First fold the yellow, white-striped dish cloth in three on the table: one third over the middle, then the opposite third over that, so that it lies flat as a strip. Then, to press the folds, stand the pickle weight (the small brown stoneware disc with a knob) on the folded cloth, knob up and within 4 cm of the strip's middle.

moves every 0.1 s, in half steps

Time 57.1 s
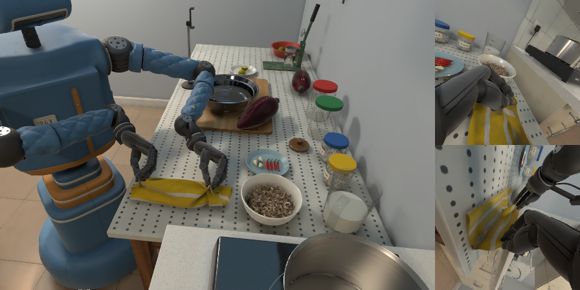C538 R447642391503545411600502504000t515541624i524551625m506551625r487548621e377601371 L498642387494545411400503508000t516462624i524448625m506450625r487451621e485611507

R501502555522500500500t501485500i501516500m500515499r498520501 L518500553522500497500t500513500i501484500m500482500r498477502
R500496560531500499500t502482500i502517500m500514499 L517496558531500499500t500516500i502483500m500485500r499484499
R499492559535500498500t501483501i502516499m500513500r499510499 L516490559535500498500t500516501m500488500
R496482541535500498500t500493500i501507499m500507500r500505499 L510482539535500498500t500507500i500495500m500495500r500497499
R495474518535500498500t500499500i500502500m500503501e489490481 L504474517535500498500t500502500r500498500
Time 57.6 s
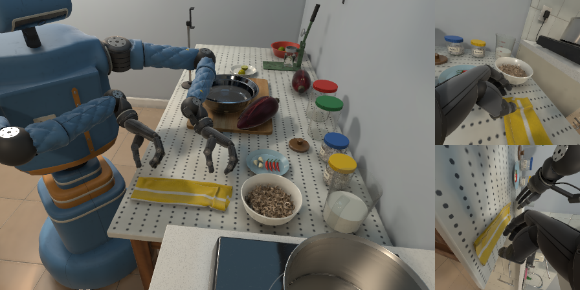C538 R447642405503565424600500504029t517524623i526569624m506568624r486567621e379604375 L503643401495565424400502509029t517476623i526430625m506432624r486432621e485602516

R494474506535500498500e484474470 L499472506537500497500i500501500
R494472506534500497500e483472471 L501472504535500498500
R494472506532500498500e482476473 L502474506533500499500
R496476505528500498500e483476475 L500476507528500498500
R495484503521500498500e488480482 L498482504521500498500
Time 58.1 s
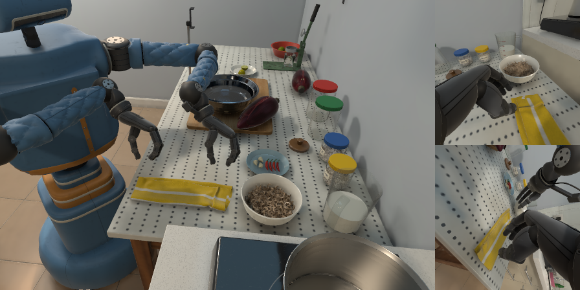C538 R446636408504587451600497503030t517524623i526570625m506570625r485570621e374597367 L504636405496587451400500509030t517477623i526430625m506430625r485430621e487595509

R497488502513500498500e491486487 L498488501514500500500
L498492501
hold
R497496502500500500500
hold
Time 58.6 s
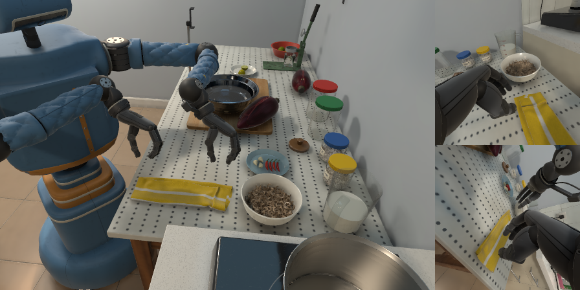C538 R446635409505590456600496503030t517524623i526570625m506570625r485570621e373595365 L504635405496590457400500509030t517477623i526430625m506430625r485430621e487594507

R496498498 L501496502t500503500i500497500m500497500r500497500
R491494489504502499500e491486489 L518494512503502498500t500507500i501493500m500493500r499493500
R485488481507506500500e482472481 L537490526506506498500
R477484472509508499500e475480473 L556486540508508497500
R473482467511510498500e469496468 L568486548512508497500
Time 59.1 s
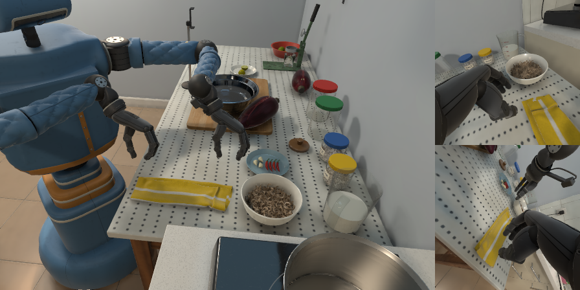C538 R443633405503592460600496499030t517524623i526570625m506570625r485570621e369591362 L512634410495592461401501513043t517483623i526424625m506424625r485423621e487592512

R470478460513512498500e464504464 L575484551514510496500
R465478456514512500500 L578482551512510497500
R464476454516514499500 L579482553512510497500
R464474454516514499500 L579482553513510494500
R464476454514514500500 L578484556513510494500
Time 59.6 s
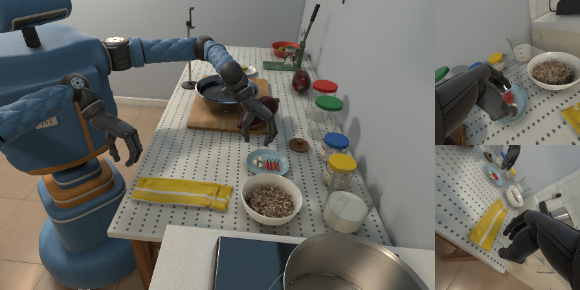C538 R435627393501596474599496486030t517524623i526570625m506570625r485570621e357591351 L534631425495596473403502523043t517483623i526423625m506423625r485423621e485591519

R464476454513514498500 L577484554514510496500e501490497
R463476452515514497500 L579488553514510496500e502490489
R463476452516514499500 L578492551514510496500e505496479
R464476454516512499500 L576502552514510496500e507500474
R465478456514512500500 L577512554514510496500e506502469
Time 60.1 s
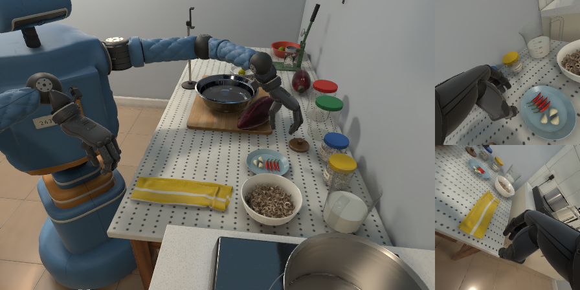C538 R425622381500599488596497473030t517524623i526570625m506570625r485570621e343591343 L557630441496599486405501532043t517483623i526423625m506423625r485423621e486589516

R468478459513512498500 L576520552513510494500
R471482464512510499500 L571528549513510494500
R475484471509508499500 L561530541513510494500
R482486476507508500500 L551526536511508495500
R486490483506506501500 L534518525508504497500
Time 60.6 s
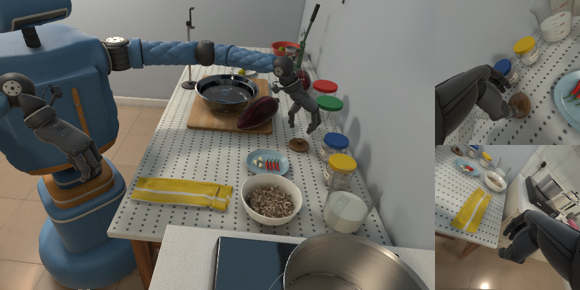C538 R419617372500600499593499464030t517524623i526570625m506570625r485570621e332592339 L576637454499600498409500541043t517483623i526423625m506423625r485423621e488592504

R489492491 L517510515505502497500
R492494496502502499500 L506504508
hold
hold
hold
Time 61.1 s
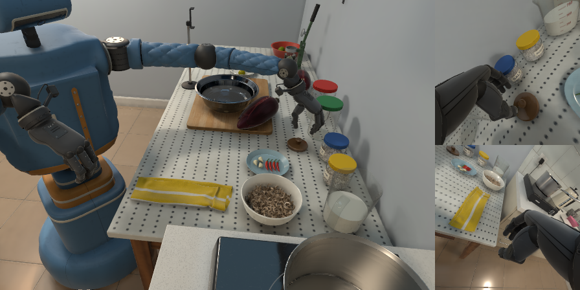C538 R417616370500600500593500462030t517524623i526570625m506570625r485570621e331592339 L580639456500600500409500542043t517483623i526423625m506423625r485423621e488592500

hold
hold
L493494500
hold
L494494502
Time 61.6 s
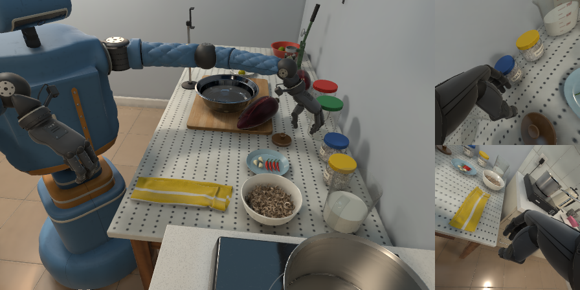C538 R417617370500600500593500462030t517524623i526570625m506570625r485570621e331592339 L579639456500600500409500542043t517483623i526423625m506423625r485423621e488592501

R497498499
hold
L488498503
L474502508
L458506516
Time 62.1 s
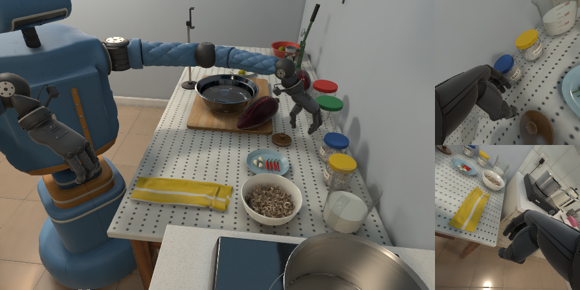C538 R418617370500600500593500462030t517524623i526570625m506570625r485570621e331592339 L577640457500600500409500542043t517483623i526423625m506423625r485423621e487593506

L442508522
L440514521
L451520516
L470526508
L485530503
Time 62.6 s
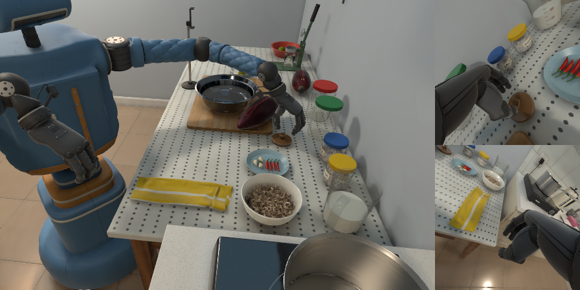C538 R417617370500600500593500462030t517524623i526570625m506570625r485570621e331592339 L565645461501600500409501542043t517483623i526423625m506423625r485423621e484594523

L493530500
L496526501
L498516501
L497506499
hold
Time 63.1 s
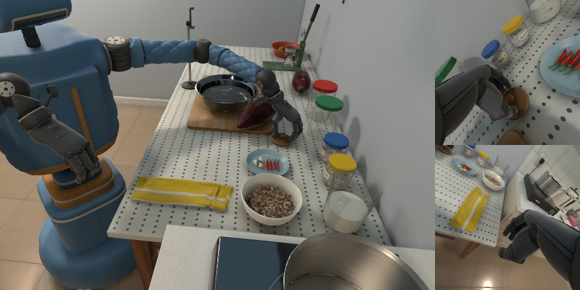C538 R418617370500600500593500462030t517524623i526570625m506570625r485570621e331592339 L564652461500600500409500542043t517483623i526423625m506423625r485423621e483596523

hold
hold
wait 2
L500494500e503494491
hold
hold
